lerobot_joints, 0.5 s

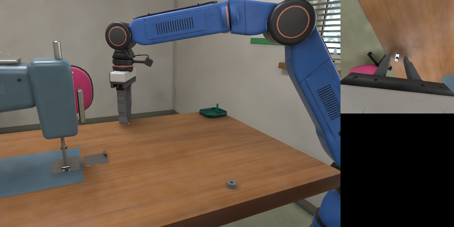R joints -58 27 73 0 80 -1, 684 602 22, 0 0 -100, -86 51 0, 48. Camera -123 775 299, 88 -37 -30, -39 -92 2
{"j1.pos": -58.4, "j2.pos": 26.8, "j3.pos": 73.4, "j4.pos": -0.1, "j5.pos": 79.5, "j6.pos": -1.2, "grip.pos": 37}

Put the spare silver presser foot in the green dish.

{"j1.pos": -58.4, "j2.pos": 26.9, "j3.pos": 73.3, "j4.pos": 0.0, "j5.pos": 79.7, "j6.pos": -1.2, "grip.pos": 0}
